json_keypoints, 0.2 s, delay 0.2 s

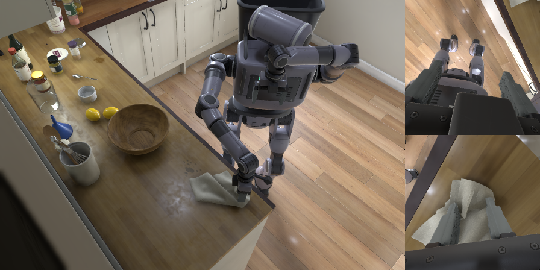R 595 -127 44, 7 0 -100, 100 2 7, 42. L 337 -58 332, 0 0 -100, 0 -100 0, 94. Camera 1218 -273 1193, -62 -2 -78, -7 100 2
{"right": {"points": [587.0, -127.3, 163.6, 564.6, -127.9, 41.7, 626.0, -126.7, 46.0]}, "left": {"points": [336.6, -57.9, 452.1, 336.6, -115.0, 332.1, 336.5, -1.0, 332.0]}}

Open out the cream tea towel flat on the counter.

{"right": {"points": [588.1, -124.1, 191.5, 574.5, -125.0, 70.4, 616.8, -124.2, 73.0]}, "left": {"points": [336.5, -57.8, 452.0, 336.5, -114.8, 332.1, 336.4, -0.8, 332.0]}}
